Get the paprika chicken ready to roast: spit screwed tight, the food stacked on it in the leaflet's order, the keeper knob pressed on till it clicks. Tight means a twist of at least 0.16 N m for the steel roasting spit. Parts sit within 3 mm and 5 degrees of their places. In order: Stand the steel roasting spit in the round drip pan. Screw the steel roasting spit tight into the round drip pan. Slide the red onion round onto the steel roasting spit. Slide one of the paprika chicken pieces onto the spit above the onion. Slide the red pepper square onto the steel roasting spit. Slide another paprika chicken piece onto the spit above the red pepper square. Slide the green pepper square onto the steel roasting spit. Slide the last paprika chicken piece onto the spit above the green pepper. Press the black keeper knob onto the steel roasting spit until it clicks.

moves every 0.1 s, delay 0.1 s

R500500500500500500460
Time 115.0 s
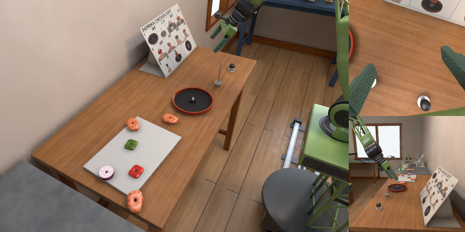C543 R551655553448584513497483598104e635513490

R499501496499499499460
R499502489498498498460
R499505477497495496460
R500507465495492494461
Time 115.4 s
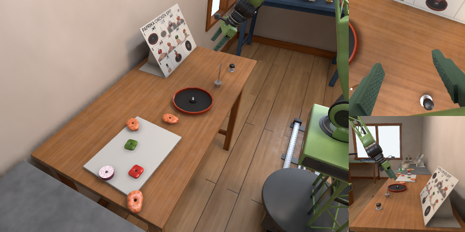C543 R551656550450586510495485599068e634513489

R502509459494492491500
R506509459495492489500
R510509462496492488500
R514509467497493487500
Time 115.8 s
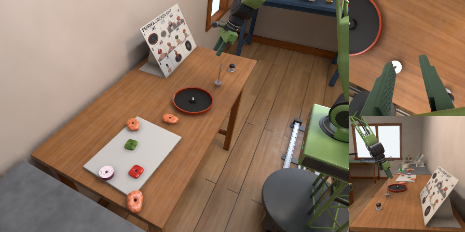C543 R553659532462592498481494598036e632512484

R513507475498494489500
R510504484499496492500
R506502493499498495500
hold
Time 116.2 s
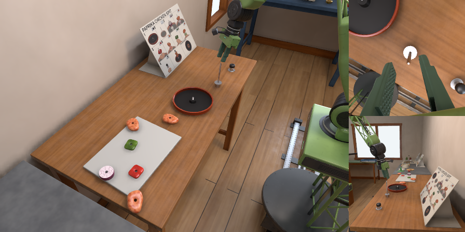C543 R558662522476597494473499596036e630511480

R500500500
hold
hold
R500502501501500499500
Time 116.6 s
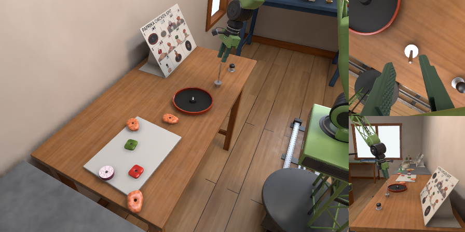C543 R558662522477597493473500596036e630511480

R501505501501500497500
R501511501502500493500
R501518502503500489500
R501524501503500489500
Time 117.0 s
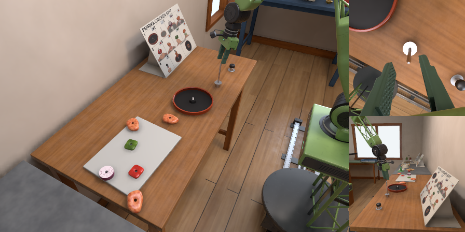C543 R558666523484599496473500596036e627513481

R502526502503500490500
R502526502503500492500
R500525501502500495500
R501520500501500497500
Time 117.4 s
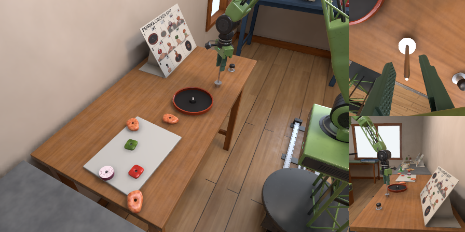C543 R559677523498600500473500596036e616518485

R501513500
R500507500500500499500
R500503500
hold
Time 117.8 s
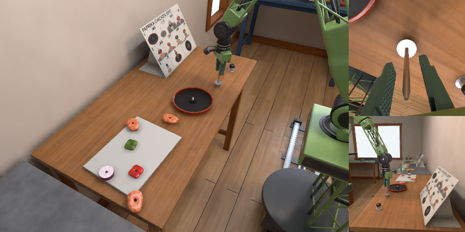C543 R559682524500600500473500596036e610522488

R500500500500500500464
hold
hold
hold
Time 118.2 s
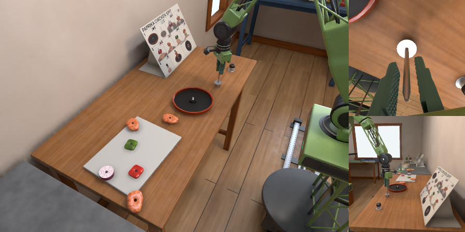C543 R559683523500600500473500596018e610522488

hold
hold
R500498500
R500493500
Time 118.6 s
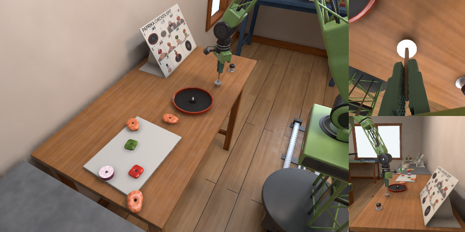C543 R559682523500600500473500596007e610522488

R500486500
R500477500
R500472500
R500477500
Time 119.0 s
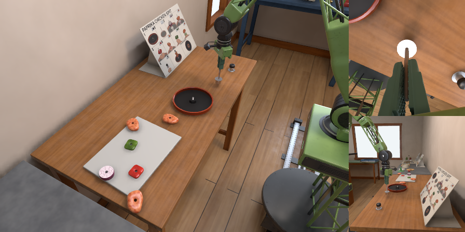C543 R559675524500600500473500596007e614519485

R500486500
R500493500
hold
hold
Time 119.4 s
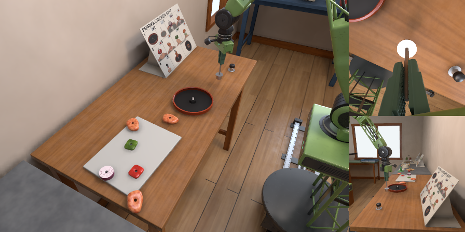C543 R559669523500600500473500596007e619516482

R499500500
R496500496500498500500
R491500491500495500500
R482501484500490500500
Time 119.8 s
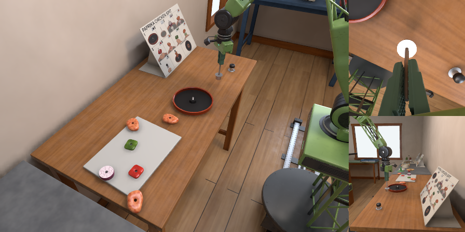C543 R558669522500600500470500596007e618516482

R476501478500485500500
R472502473500483500500
R471501472500483501500
R470501473500482501500
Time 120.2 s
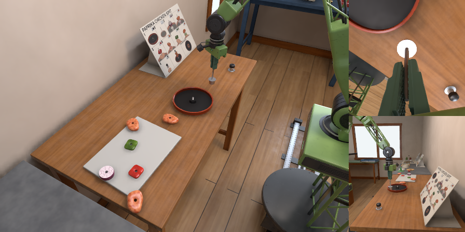C543 R547670512500600500450500586007e612518477

R470501473500482500500
R470502472500482500500
R470502472500482500500
R472501473499483500500
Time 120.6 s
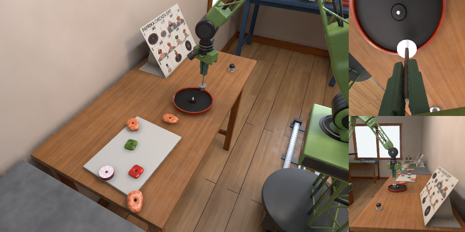C543 R533671500500600501428500569007e604520471

R473501476499485500500
R481501482500489501500
R488500489500493501500
R495499495500496500500
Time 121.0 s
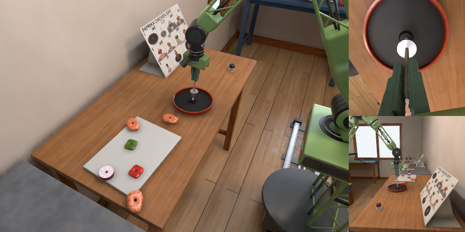C543 R523672490500600501415500553007e598523466

hold
R500500500
hold
R500500500
R501503499
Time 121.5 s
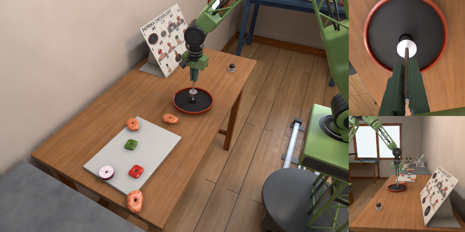C543 R522671490500600500414500551007e597523465

R501506499
R501507500
R501508500
R500508500
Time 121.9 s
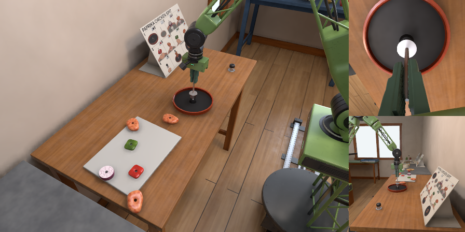C543 R523674489500600501414500551007e596524465

R500508501499500500500
R500505501
hold
hold
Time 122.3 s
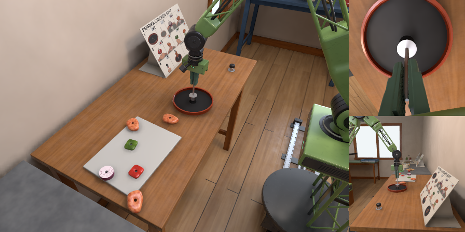C543 R523677489500600500414500551007e594525466

R500502500500517500500
R500502500500534500500
R500502501500539500500
R500502501500540500500
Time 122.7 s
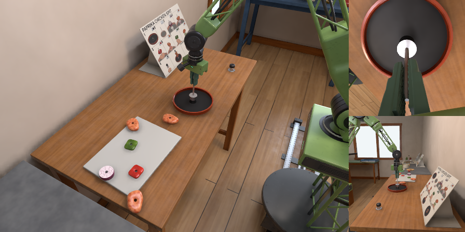C543 R523677489500600500430500571007e594525466

R500502501500540500500
R500502501500540500500
R500502501500541500500
R500502501500532500500
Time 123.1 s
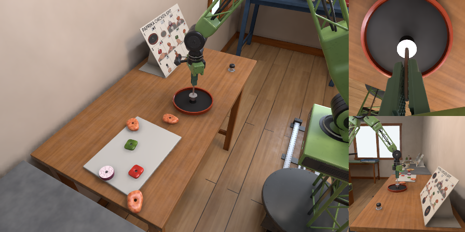C543 R523677489500600500483500598007e594525466

R500502501500517500500
R500502501500507500514
R500502501500503500513
hold
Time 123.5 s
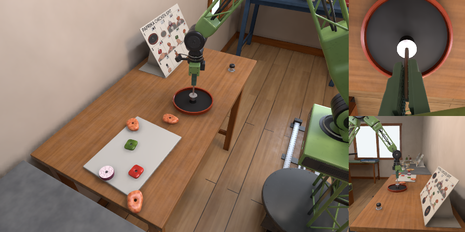C543 R523677489500600500514500599009e594525466

hold
R500500500500491500500
R500500500500475500500
R500500500500464501500
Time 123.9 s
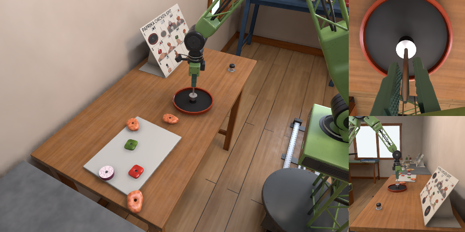C543 R523677490500600500509500600020e593525467

R500500499500461501500
R500500500500461500500
R500500500500461500500
R500500500500461500500
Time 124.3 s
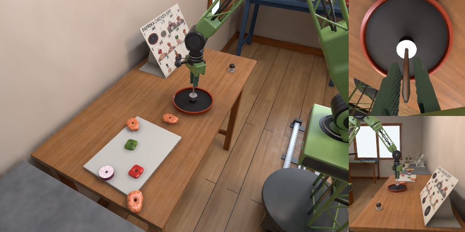C543 R523677489500600500453500588020e594525466

R500500500500461500500
R500500500500461500500
R500500500500461500500
R500500500500461500500
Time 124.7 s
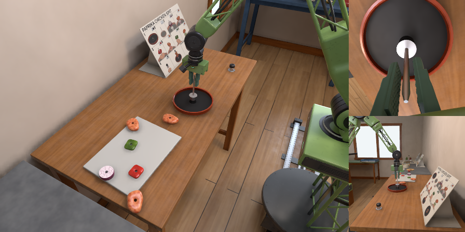C543 R523677489500600500411500546020e594525467

R500500500500461500500
R500500500500461500500
R500500500500461500500
R500500500500461500500
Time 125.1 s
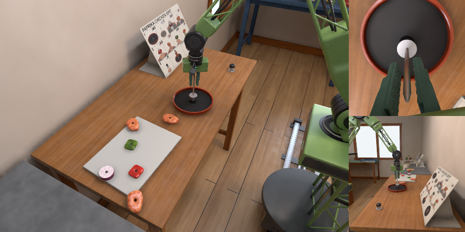C543 R523677489500600500401500487020e594525467

R500500500500461500500
R500500500500461500500
R500500500500461500500
R500500500500461500500
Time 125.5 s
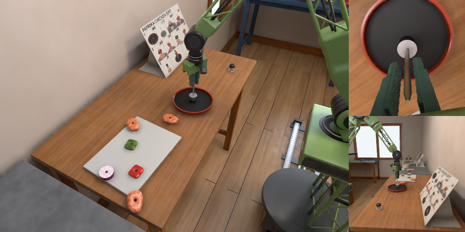C543 R523677489500600500426500432020e593525467

R500500500500461501500
R500500500500462501500
R500500500500462500500
R500500500501461500500
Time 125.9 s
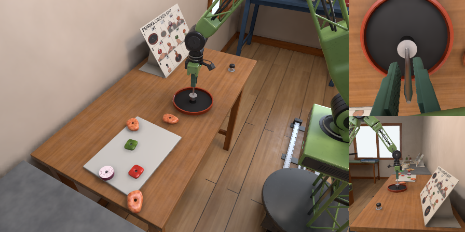C543 R523677489499600499477499403020e594525467

R500500500501461500500
R500500500500461500500
R499501500500461500500
R500500500500461500500
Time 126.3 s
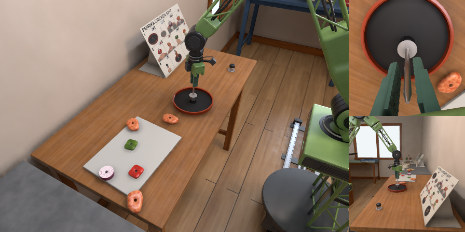C543 R523677489500600500537500407020e594525466

R500499500500461500500
R500500500500461500500
R500500500500461500500
R500500500500461500500
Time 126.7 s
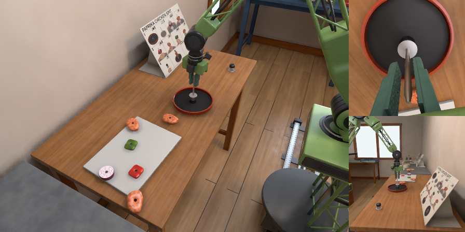C543 R523677489500600500583500445020e594525467

R500500500500461500500
R500500500500461500500
R500500500500461500500
R500500500500461500500
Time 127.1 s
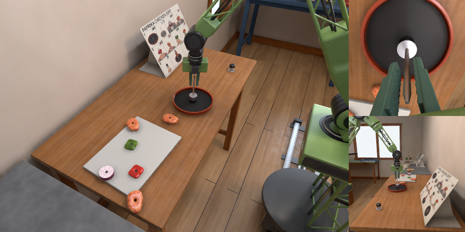C543 R523677489500600500600500502020e593525467

R500500500500461501500
R500500500500461501500
R500500500500461500500
R500500500500461500500
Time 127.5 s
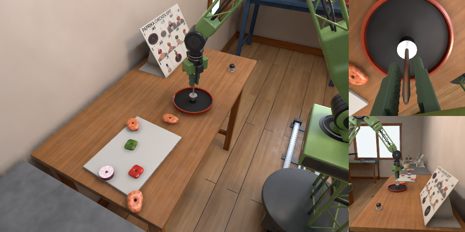C543 R523677489499600500581501559020e594525467

R500500500500469500500
R500500500500484500500
R500500500500494500500
hold
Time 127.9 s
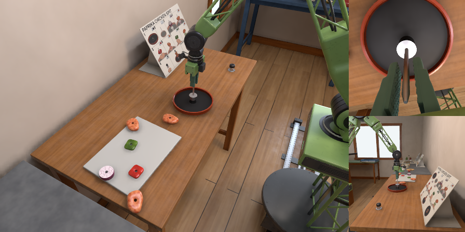C543 R523677489500600499547501588020e593525467

hold
R500500500500500500480
hold
R500500500
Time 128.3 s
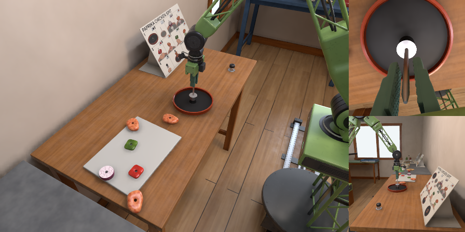C543 R523677489500600499546501589019e594525467

hold
hold
hold
R500500500500503500500
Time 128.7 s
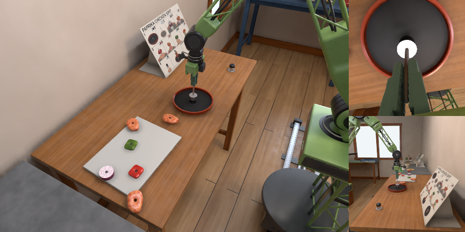C543 R523677489500600500546500589007e593525466

R500500500500517500500
R500500500500532500500
R500500501500538500500
R500500501500539500500
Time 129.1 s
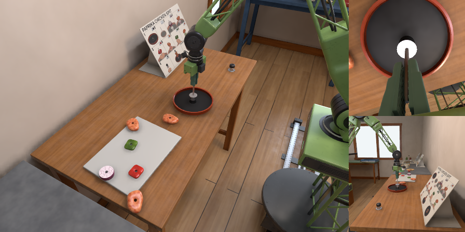C543 R523677489500600500567500574007e593525466

R500500500500539500500
R500500500500539500500
R500500500500539500500
R500500501500539500500
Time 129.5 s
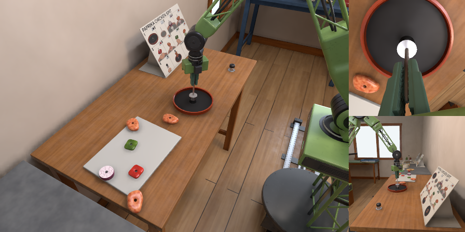C543 R523677489500600500597500523007e593525466

R500500501500539500500
R500500500500539500500
R500500500500539500500
R500500500500539500500
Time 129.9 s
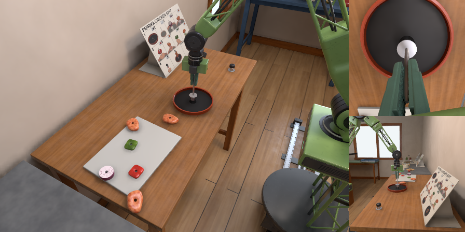C543 R523677489500600500593500463007e593525466

R500500500500539500500
R500500500500539500500
R500500501500539500500
R500500501500539500500
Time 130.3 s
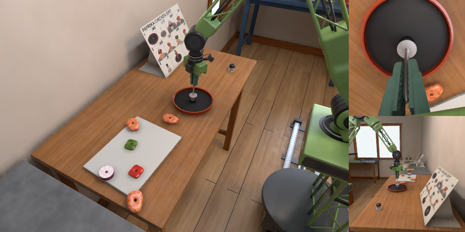C543 R523677489500600500555500417007e594525466

R500500500500539500500
R500500500500539500500
R500500500500539500500
R500500500500539500500
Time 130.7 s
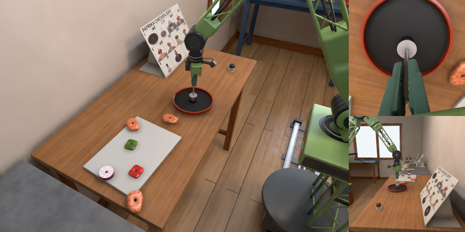C543 R523677489500600500498500400007e593525466

R500500500500539500500
R500500500500539500500
R500500500500539500500
R500500500500539500500
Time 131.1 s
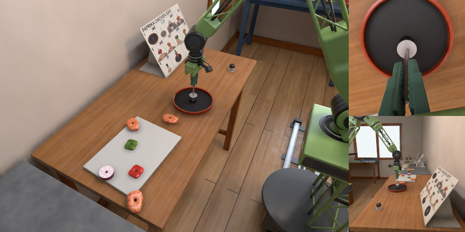C543 R523677489500600500441500419007e593525466

R500500500499539500500
R500500500499539500500
R500500500500539500500
R500500500500539500500
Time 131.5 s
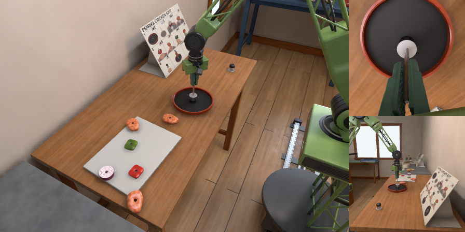C543 R523677489500600500406500467007e593525466

R500500500499539500500
R500500500500539500500
R500500500500539500500
R500501500499540500500
